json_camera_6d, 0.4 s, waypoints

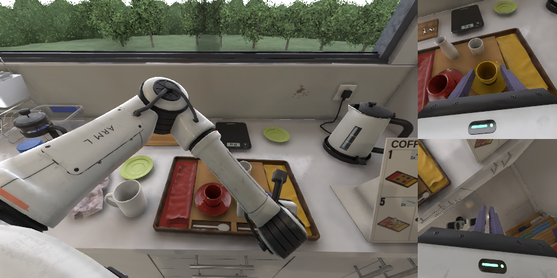R 383 285 247, 10 70 70, 72 43 -54, 10. L 149 179 528, 11 10 99, 99 10 -12, 76. Base. Head 26 39. Camera 525, 0 -78 -63
{"right": {"position": [0.383, 0.285, 0.247], "rotation": [0.684, -0.564, 0.462, 0.722, 0.435, -0.538], "gripper": 0.010}, "left": {"position": [0.149, 0.179, 0.528], "rotation": [0.107, -0.990, 0.088, 0.988, 0.096, -0.121], "gripper": 0.076}, "base": [0.000, 0.000, 0.000], "head": [0.451, 0.680]}

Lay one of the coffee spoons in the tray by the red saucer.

{"right": {"position": [0.383, 0.285, 0.247], "rotation": [0.684, -0.564, 0.462, 0.722, 0.435, -0.538], "gripper": 0.010}, "left": {"position": [0.145, 0.155, 0.497], "rotation": [0.104, -0.991, 0.088, 0.989, 0.093, -0.118], "gripper": 0.076}, "base": [0.000, 0.000, 0.000], "head": [0.451, 0.680]}
